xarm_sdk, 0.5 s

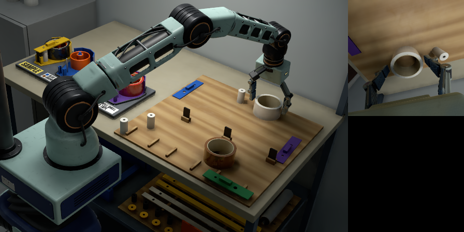R 724 -207 53, 20 1 -98, 0 100 1, 113. Base. Camera -630 -768 954, 67 47 -57, 61 -79 7
arm.set_servo_cartesian([724.0, -206.6, 52.7, 179.4, 11.8, 179.9])
arm.set_gripper_position(694)
base.move(0.0, 0.0, 0.0)

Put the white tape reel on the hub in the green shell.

arm.set_servo_cartesian([724.5, -206.7, 52.5, 179.5, 11.9, 179.9])
arm.set_gripper_position(448)
base.move(0.2, 0.1, 0.0)
